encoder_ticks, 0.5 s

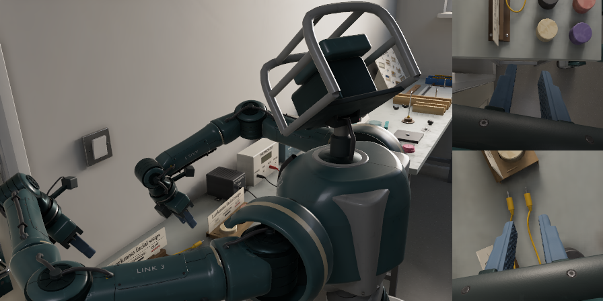R joints 103 -2 -114 70 -75 101 -14, 469 -45 980, -9 -48 -87, -99 17 1, 28. L joints 92 55 -83 81 119 -90 -73, 501 261 1058, -9 -50 -86, -98 18 0, 28. Torso joints 409. Base. Camera -245 727 1604, 55 -75 -37, -81 -58 -4
3220,2026,750,2845,1192,3195,1886,28,3096,2677,1101,2964,3401,1024,1221,28,409,0,0,2048

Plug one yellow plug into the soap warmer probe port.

3186,2073,728,2902,1154,3128,1903,28,3096,2677,1101,2965,3401,1024,1222,28,409,0,0,2048
